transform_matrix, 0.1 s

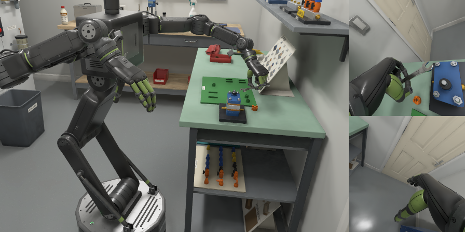R 342 -451 1137, 1 -1 -100, 100 0 1, 96, tips 15 -12 123, 21 106 124, 4 106 125, -13 107 122, -28 104 102. L 638 202 987, 8 -6 -99, -75 65 -10, 2, tips 18 -33 107, 20 -56 109, 7 -43 64, -10 -41 57, -21 -38 54. Base. Camera 713 -1164 1489, -29 85 -44, 94 34 2
right matrix: -0.001 1.000 0.007 0.342 1.000 0.002 -0.008 -0.451 -0.008 0.007 -1.000 1.137; gripper: 0.096; thumb: 0.015 -0.012 0.123; index: 0.021 0.106 0.124; middle: 0.004 0.106 0.125; ring: -0.013 0.107 0.122; little: -0.028 0.104 0.102
left matrix: -0.658 -0.749 0.081 0.638 -0.753 0.655 -0.063 0.202 -0.006 -0.102 -0.995 0.987; gripper: 0.002; thumb: 0.018 -0.033 0.107; index: 0.020 -0.056 0.109; middle: 0.007 -0.043 0.064; ring: -0.010 -0.041 0.057; little: -0.021 -0.038 0.054
base: 0.000 0.000 0.000

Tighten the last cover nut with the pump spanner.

right matrix: -0.001 1.000 0.007 0.342 1.000 0.001 -0.008 -0.450 -0.008 0.007 -1.000 1.137
left matrix: -0.659 -0.748 0.078 0.638 -0.753 0.655 -0.064 0.221 -0.003 -0.101 -0.995 1.012; gripper: 0.000; thumb: 0.018 -0.036 0.104; index: 0.020 -0.047 0.104; little: -0.020 -0.039 0.054
